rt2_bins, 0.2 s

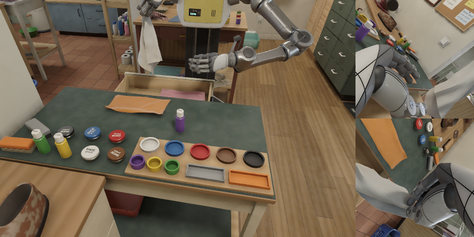R 546 -210 1136, -43 -64 -64, 89 -17 -43, 0, tips 18 45 133, 24 61 135, 6 61 135, -11 57 131. L 548 -5 943, -28 -95 -10, -96 28 -1, 47, tips 13 -19 134, 25 -83 135, 6 -83 136, -11 -83 132. Base. Camera 1506 62 1376, -77 -11 -63, -15 99 0

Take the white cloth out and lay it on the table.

0 129 129 128 128 128 107 255 128 128 128 128 128 128 128 128 128 128 128 128 127 126 127 127 128 131 138 128 128 128 128 128 128 128 128 128 128 128 128 128 128 128
